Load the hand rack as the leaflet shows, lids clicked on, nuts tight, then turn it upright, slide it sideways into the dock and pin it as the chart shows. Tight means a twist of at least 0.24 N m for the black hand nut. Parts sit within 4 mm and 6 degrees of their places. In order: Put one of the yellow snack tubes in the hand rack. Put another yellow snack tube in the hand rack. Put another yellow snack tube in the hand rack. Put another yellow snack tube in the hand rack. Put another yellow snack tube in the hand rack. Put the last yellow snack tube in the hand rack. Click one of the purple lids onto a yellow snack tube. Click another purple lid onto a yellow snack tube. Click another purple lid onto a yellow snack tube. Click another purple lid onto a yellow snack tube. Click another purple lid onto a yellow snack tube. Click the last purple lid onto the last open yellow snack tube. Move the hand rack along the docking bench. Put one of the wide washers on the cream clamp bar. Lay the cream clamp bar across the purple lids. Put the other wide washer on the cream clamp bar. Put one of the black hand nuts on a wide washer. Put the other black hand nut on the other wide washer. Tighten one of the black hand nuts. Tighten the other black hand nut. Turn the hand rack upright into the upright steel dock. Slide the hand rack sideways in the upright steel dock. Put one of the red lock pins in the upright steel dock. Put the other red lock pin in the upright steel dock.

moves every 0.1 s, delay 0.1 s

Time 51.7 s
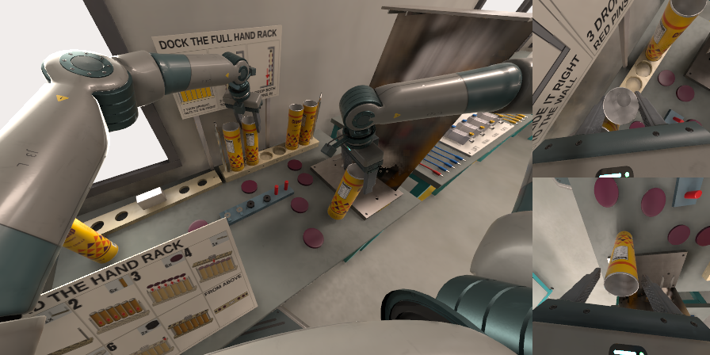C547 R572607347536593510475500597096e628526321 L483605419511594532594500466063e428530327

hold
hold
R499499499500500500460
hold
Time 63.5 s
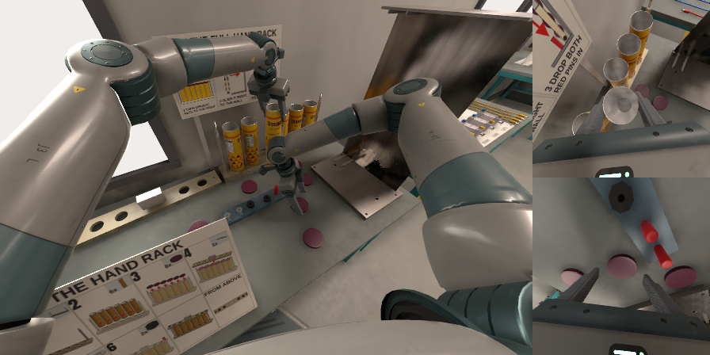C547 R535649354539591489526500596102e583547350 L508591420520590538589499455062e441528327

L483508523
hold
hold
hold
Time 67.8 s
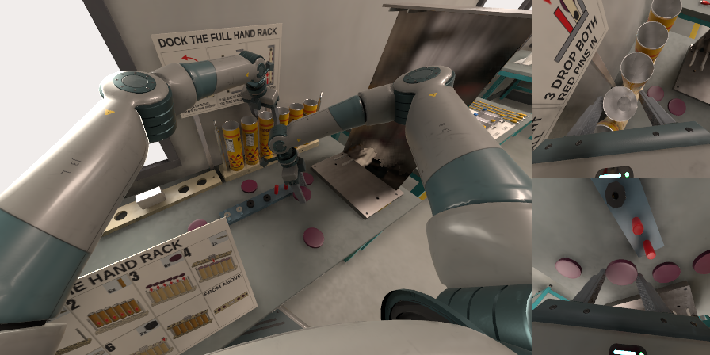C547 R537639362540592494515500599071e584541349 L501600427520590539589500455082e442537329

R518449568500469499500 L487434475500502500500e475456491
R519450569501468500500 L487432474500504500500
R519450568501469500500 L480444465499507500500
R518452565501469500500 L471461452499508500520
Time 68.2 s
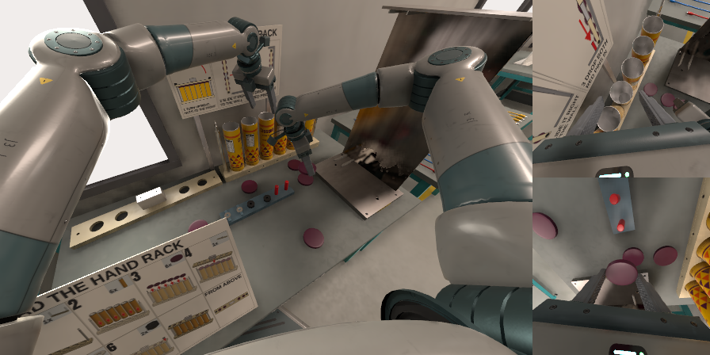C547 R543624384539592507481501598071e588532347 L497580420520590539588501453082e432523326

R517452565501470499500 L460478441499509500500
R515451567501469499500e506482493 L455487434499510500500
R515449568501468500500 L453494430498510500500
R517448568501468500500 L454497429498510500500
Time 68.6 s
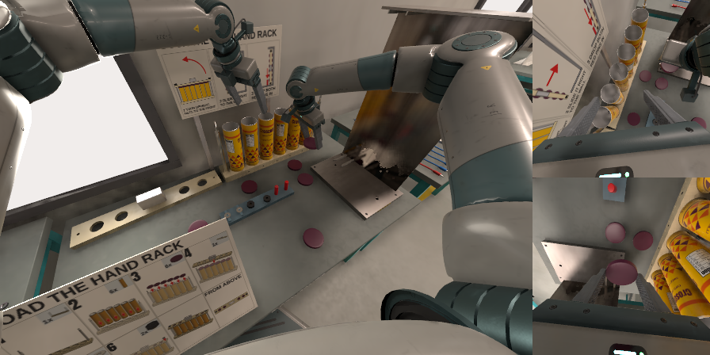C547 R549608406535592520449501586071e592526344 L485573402524590537583501444102e410513319

R518448568502468500500 L455501428498509500500
R517449569502468500500 L455504428498509500500
R515450569502467500500 L454511429498509500500e437505460
R513452569501468500500 L455518431498509501500
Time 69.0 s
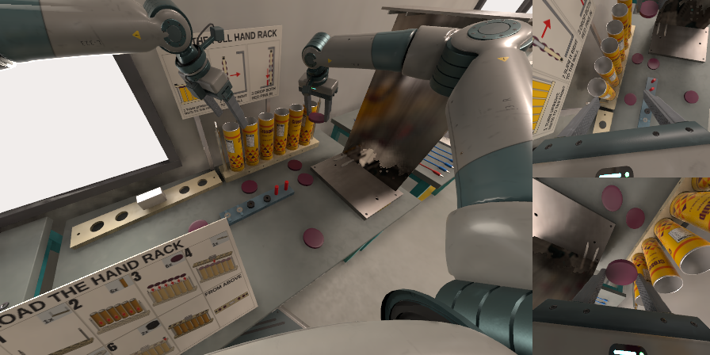C547 R555592429525592530422501562071e593522343 L470573380527590534577501436102e386510307

R506461564502473500500 L459526438498509501500
R499473557502481499500 L464532445498509501500
R493485548502488499500 L470536453498508500500
R489493537 L475537462498507500500
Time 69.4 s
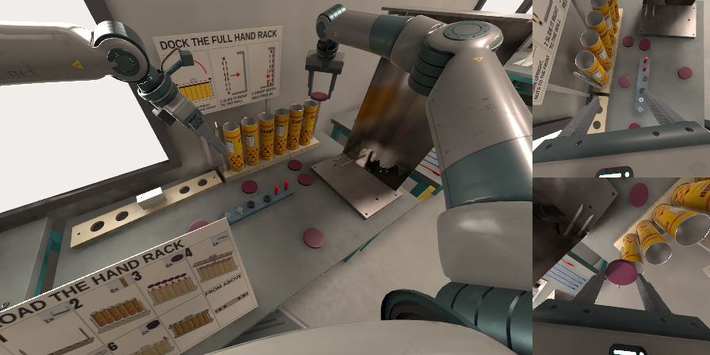C547 R557580450515592536407500537071e585523346 L457581360530590531570501429102e367514294

R488498527 L480536469499506500500
R488500520 L484535473499506500500e481521486
R491502513 L484541473499506501500
L483553471499507501500
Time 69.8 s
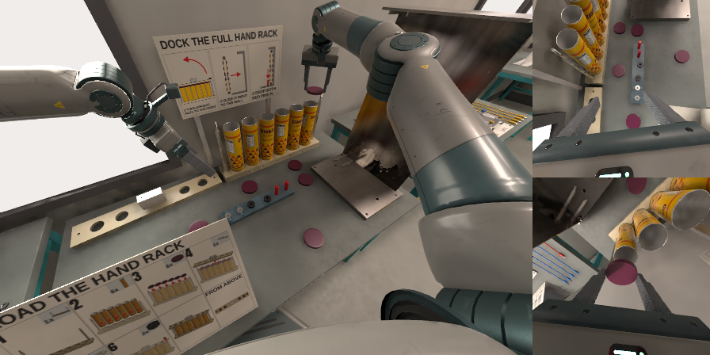C547 R554579459513592537406500534071e566527351 L450593350532591528565501424102e358522287

L481565469499507501500
L481571468499508500500e481543486
R500500496 L482572468500508500500e480542483
L482573468500509500500e484543484
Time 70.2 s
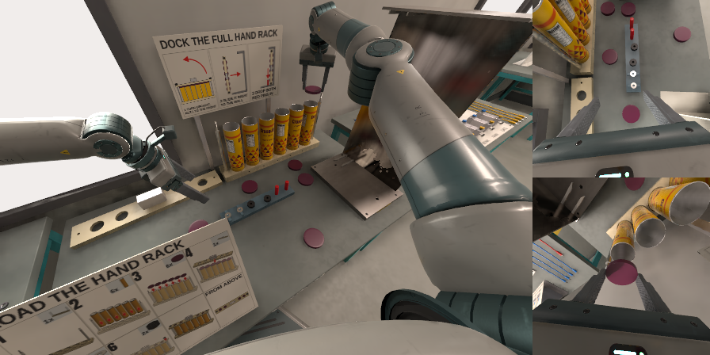C547 R553579461514591538406500534071e557530352 L444614341533591524558500419102e351533282

L482572470500508500500e487543485
Re495503501 L484570473499507501500e490540488
L487562479500505501500e494535493
R501500496 L492552486e498528498
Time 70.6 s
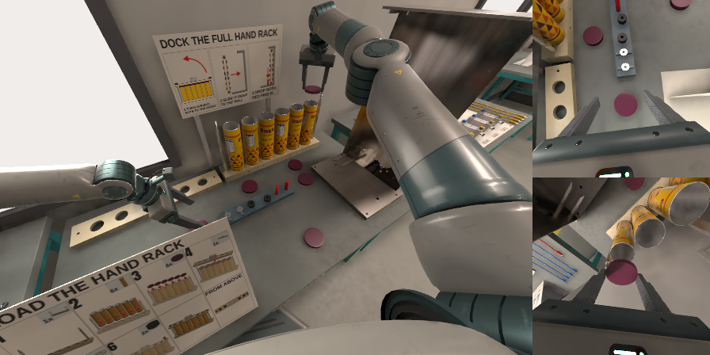C547 R553579461514592538406500534071e556530352 L438637332535591521551500414102e346546276

L497537492500502500500e500520501
L499520496e502514502
Le501505502
hold
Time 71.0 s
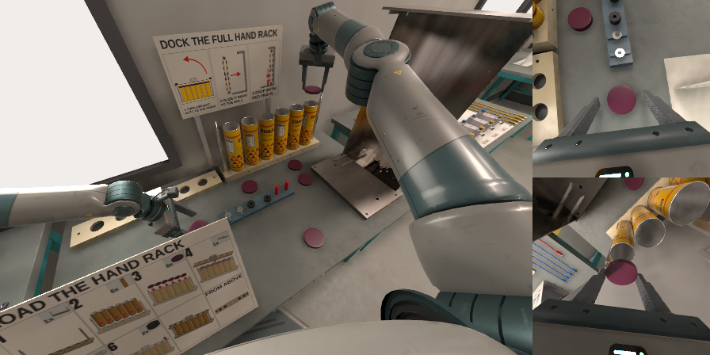C547 R553579461514591538406500534071e556530352 L437650329536591520549500413102e346555275

hold
L501499499
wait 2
L502499500
L503499501
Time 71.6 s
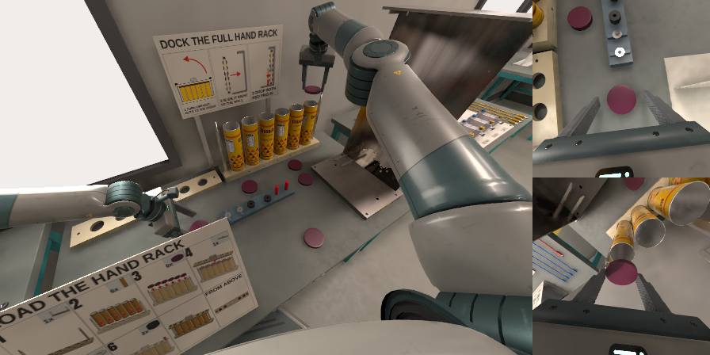C547 R553579461514592538406500534071e556530352 L437650329536591520549500413102e346554276

hold
hold
hold
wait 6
R501498494502499499500 L501503499
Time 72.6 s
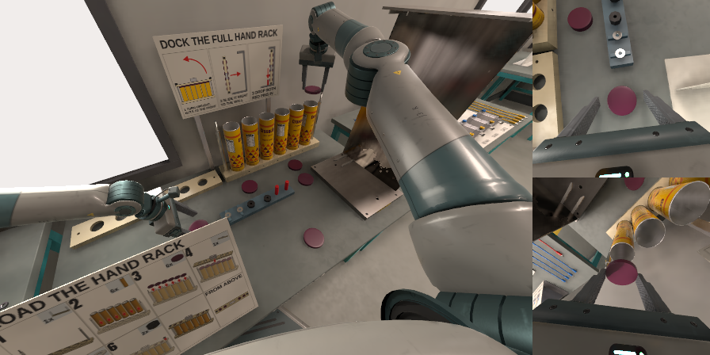C547 R553579461514592538406500534071e556530352 L437650330536591520549500413102e346554276

R500499489503499499500 L501506499
R500499484505499499500 L501509499
R499500481505499500500 L502509499
R499507483507499499500 L502507499
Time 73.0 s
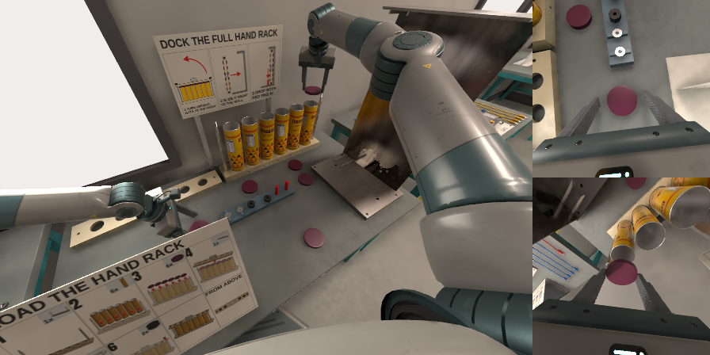C547 R553579459516590542406501533071e568527350 L437652330536591520549500413102e346555277

R498519487509500498500e535497492 L501504499500499500460
R498528491511500497500 L500502500500499500460
R499530494511500497500 L500500500500500500460
R500524498508499498500 L500500499500500500488
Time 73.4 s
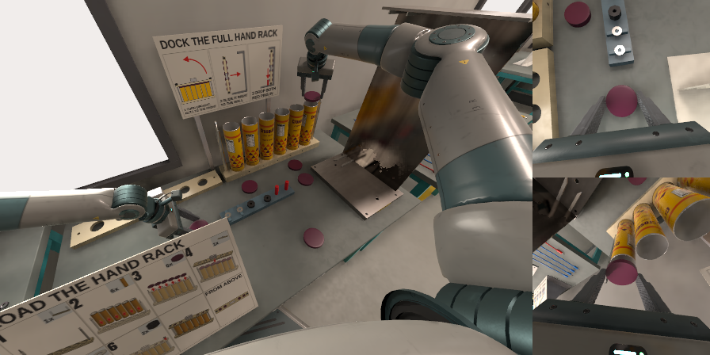C547 R552587455518583552406500533071e584525347 L437654330536591520549500413072e346557277

R502514503
R503508505497500501500
R502506504489500503500 L500499499
R501508500484500505500
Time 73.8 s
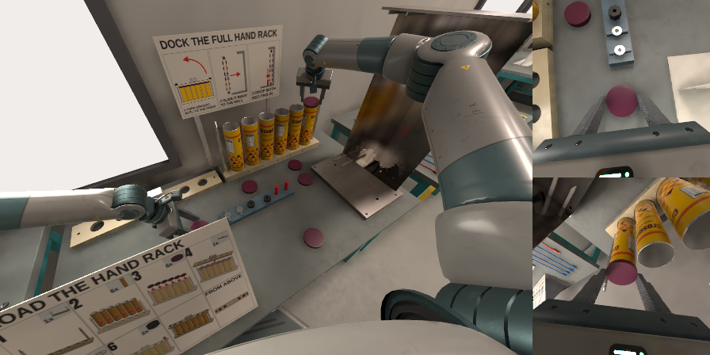C547 R553591457518582553406500533071e585527347 L437654330536591520549500413072e346557277

R499513497484500505500
R499512496489500504500
hold
R501506497
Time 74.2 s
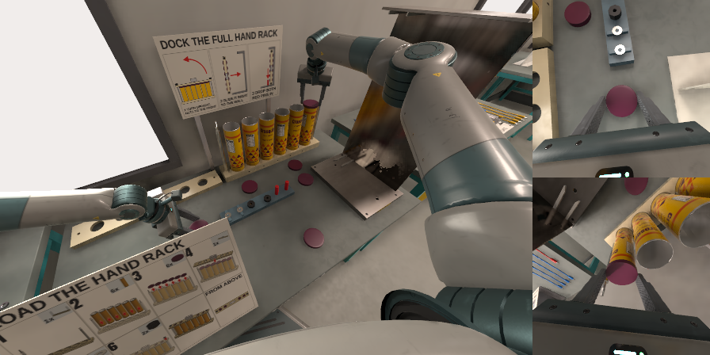C547 R552593457514591540406500533071e576531350 L437654330536591520549500413072e346557277

hold
hold
hold
R501506498499500500517 L501487500
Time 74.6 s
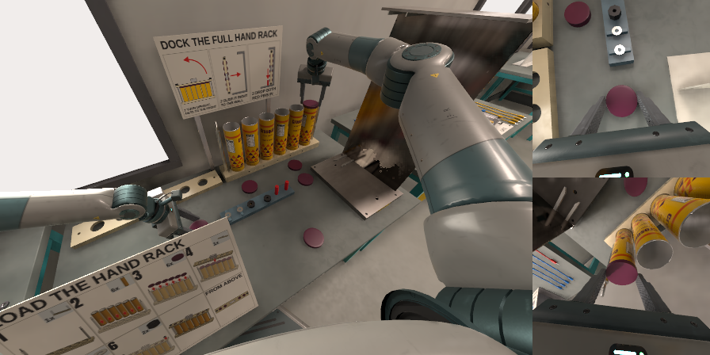C547 R552593457513591540406500533071e576531351 L437654330536591520549500413072e346557278

R501504497 L502473502500499500500
R499492493499500500500 L508457511500496500500e503476507
R497476485 L514448521500492500500e511471517
R491471470501501500500 L520445530500488501500e517468527
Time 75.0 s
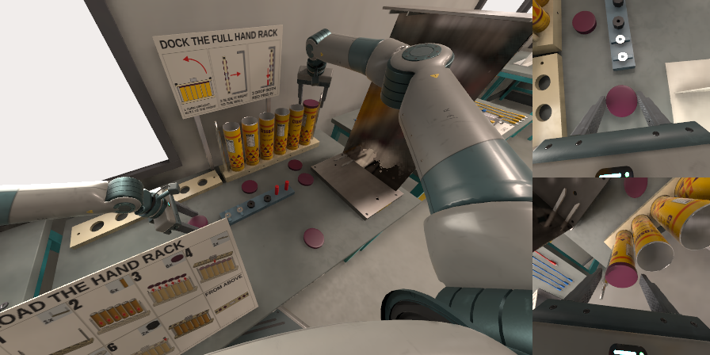C547 R552594455513591538406500533088e576532350 L438645331535591521551500414072e346554276

R486477455501502500500 L522446536500486501500e520471530
R480486442502503499500 L524446540500484500500e526470533
R477493433502504499500 L525444543500483500500
R475501428502504499500 L526443544500483500500
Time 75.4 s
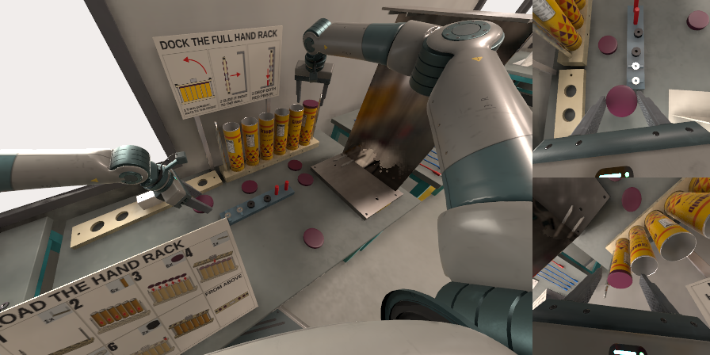C547 R547587442515590540406500535088e585523346 L445628344531591526564500424072e352544285

R477509426502504499514 L527441545501483500500
R482522428502504499500e519492490 L527441545501482500500e537464532
R488535433502505499500 L527441545501482500500e540463530
R496549441502505499500 L527441545501482500500e542462528
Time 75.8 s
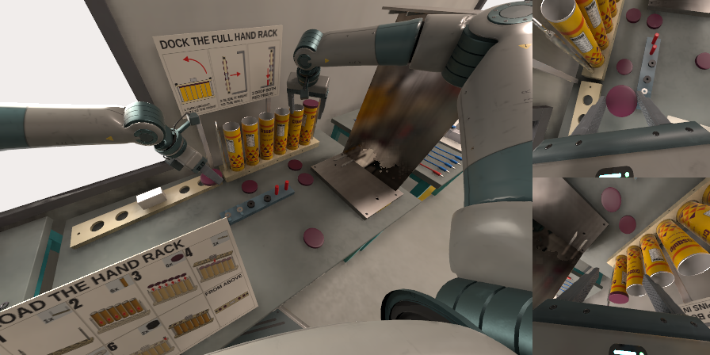C547 R540590419518588543408500539102e595517341 L454609359525591531578500438072e362532296

R502559449502505499500 L527441544501482500500
R508567458502505499500 L525442545501482500500
R511570465502505499500 L523444547501482500500
R513572469502505499500 L514453549501485500500
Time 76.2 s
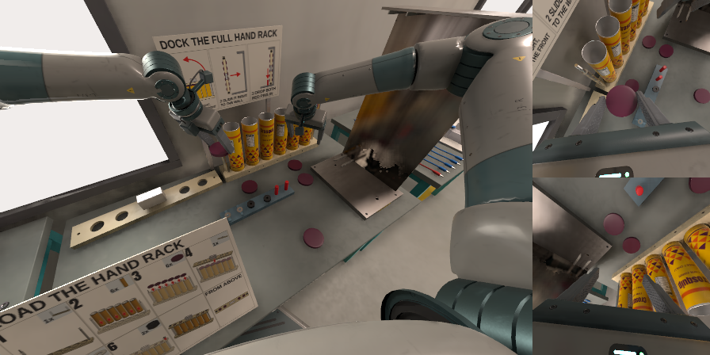C547 R540609403522587545410500544102e599521340 L462590374518591536589500455072e376520304

R514572471502504499500e500539509 L503466550501489500500
R513570474502504499500e497538509 L492481545
R511566478502503499500e497540508 L486493539501497500500
R507557483e496542507 L486499526
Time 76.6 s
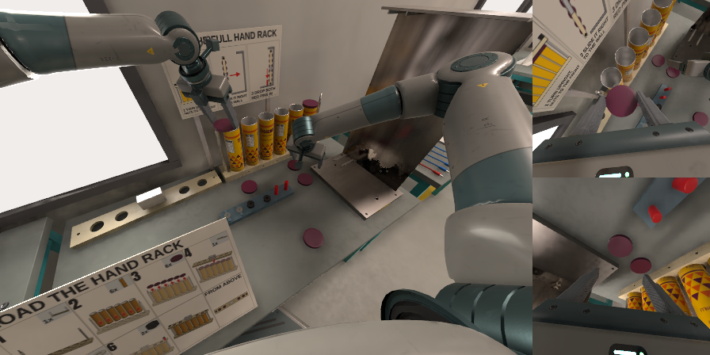C547 R544633394525585546413500549102e599534343 L464579389514592538594500466072e387515310

R504547489e500544504
R502531494e501533502
R501516497e500520501
R501505498500500500500e501510500
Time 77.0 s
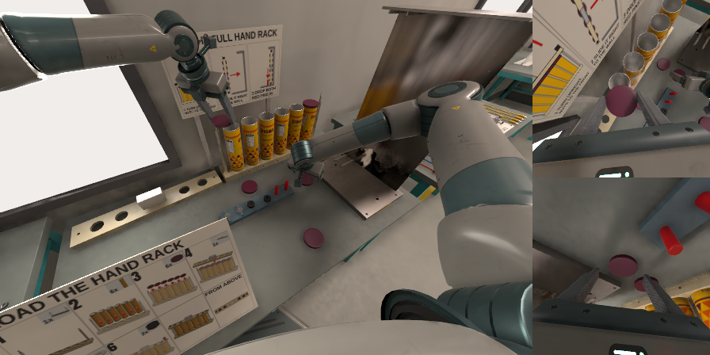C547 R546648391527585546413500550102e600547344 L461580395513591539594500467072e389517311

Re500505500
hold
hold
hold
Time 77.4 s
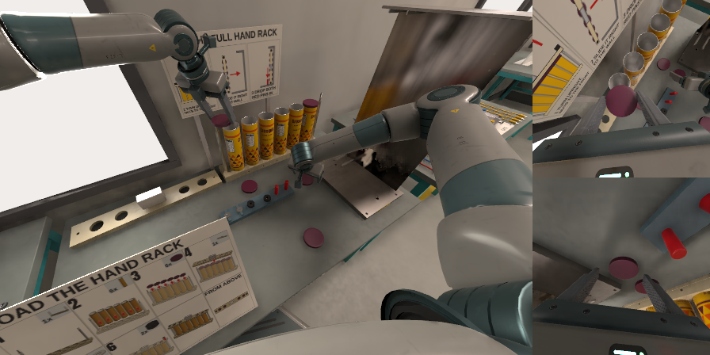C547 R546648391526585546413500550102e600548344 L461579395513591539594500467072e389516311

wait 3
L498499498
hold
hold
R499498499
